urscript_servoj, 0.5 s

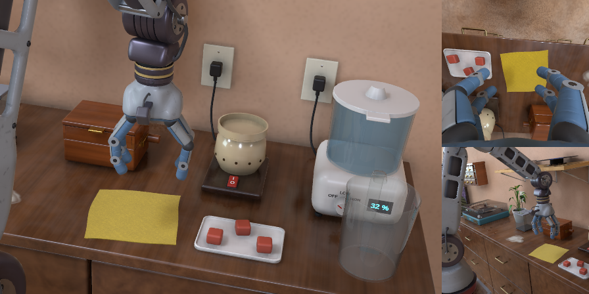R joints 12 14 117 0 49 -108, 736 -98 141, 0 -1 -100, -10 99 -1, 80, tips 18 -51 147, 18 44 147, -18 44 147, -18 -44 147. Torso joints 365. Camera -133 -326 650, 88 12 -46, 17 -98 8
servoj([0.2160, 0.2366, 2.0483, -0.0080, 0.8534, -1.8847])
rq_move(94)
set_thumb([0.018, -0.051, 0.147])
set_index([0.018, 0.044, 0.147])
set_middle([-0.018, 0.044, 0.147])
set_ring([-0.018, -0.044, 0.147])
set_torso([0.365])

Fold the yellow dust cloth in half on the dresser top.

servoj([0.0539, 0.3396, 2.1061, -0.0029, 0.6843, -1.7803])
rq_move(151)
set_thumb([0.018, -0.034, 0.147])
set_index([0.018, 0.031, 0.147])
set_middle([-0.018, 0.031, 0.147])
set_ring([-0.018, -0.031, 0.147])
